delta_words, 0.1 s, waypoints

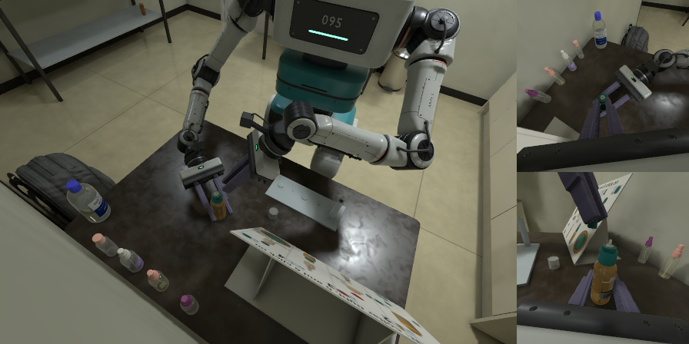R -70 659 343, 48 31 -82, -87 0 -50, 41. L -47 533 364, -57 82 -6, -9 0 100, 14. Base. Camera 695, 5 79 61, 100 -6 0

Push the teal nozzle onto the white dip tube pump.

R away 1 tipaway 0 close 6 L left 30 down 5 near 2 tipaway 0 close 4 B500500500
